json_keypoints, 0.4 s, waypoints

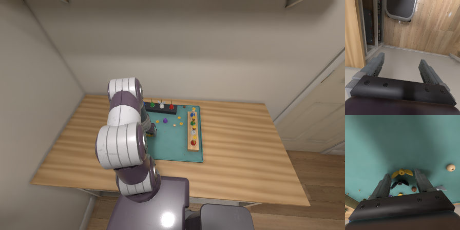R 121 -511 832, -2 -20 -98, 100 -9 0, 64. L 404 88 1075, 0 0 -100, 0 100 0, 94. Base. Head -86 52. Camera -54 -77 1592, 4 -61 -79, -100 -7 0
{"right": {"points": [123.0, -486.7, 949.2, 78.8, -506.9, 831.7, 163.0, -514.3, 831.6]}, "left": {"points": [403.9, 87.4, 1194.6, 403.8, 144.6, 1074.6, 403.8, 30.6, 1074.5]}, "base": [0.0, 0.0, 0.000], "head": [-1.499, 0.909]}

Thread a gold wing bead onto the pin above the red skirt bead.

{"right": {"points": [123.4, -486.5, 948.8, 80.7, -507.0, 831.2, 161.9, -514.2, 831.2]}, "left": {"points": [404.0, 87.3, 1194.5, 403.8, 144.5, 1074.6, 403.8, 30.5, 1074.4]}, "base": [0.0, 0.1, 0.000], "head": [-1.497, 0.909]}
